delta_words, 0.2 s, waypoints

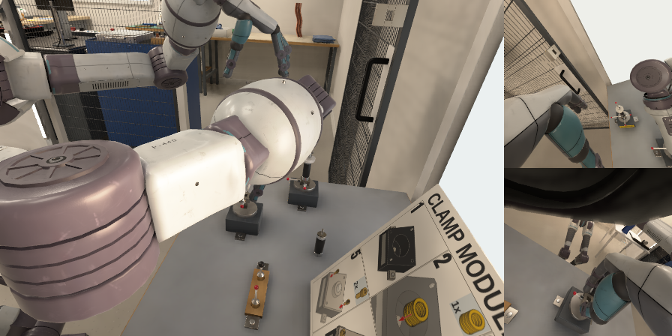R -4 401 550, 0 100 0, -98 0 21, 21, tips 21 37 153, 29 78 155, 5 79 154. L 16 162 734, 0 100 0, -97 0 -24, 119, tips 21 14 152, 30 -130 154, 6 -130 154. Base. Camera 496, 2 52 86, 100 -3 0

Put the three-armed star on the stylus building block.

R down 5 tipaway 0 close 15t501514496i501491497m500495498 L right 0 B500500500
